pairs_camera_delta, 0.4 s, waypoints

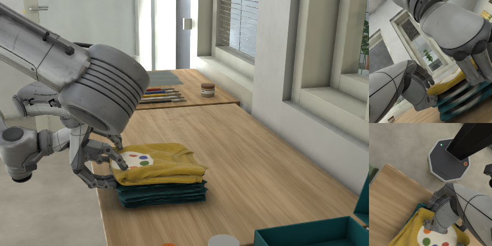R -155 117 1026, 78 50 37, -58 80 13, 30, tips 15 28 134, 25 74 135, 7 74 135, -11 74 131. L -183 74 1139, 78 50 37, -58 80 13, 26, tips 15 -31 132, 25 -73 135, 7 -73 135, -12 -73 132. Base. Camera 532, 1 -94 -33

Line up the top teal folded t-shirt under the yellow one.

R: position x=-1 y=-1 z=+0 grip=+1 thumb thumb_x=+0 thumb_y=+0 thumb_z=+0 index index_x=+0 index_y=+0 index_z=+0 middle middle_x=+0 middle_y=+0 middle_z=+0 ring ring_x=+0 ring_y=+0 ring_z=+0 | L: position x=-1 y=+1 z=+1 rotation rx=+0.1 ry=+0.0 rz=+0.2 grip=+14 thumb thumb_x=-3 thumb_y=+14 thumb_z=+3 index index_x=+0 index_y=+0 index_z=+0 middle middle_x=+0 middle_y=+0 middle_z=+0 ring ring_x=+0 ring_y=+1 ring_z=-1 | base forward=+0 left=+0 turn_left=+0.0
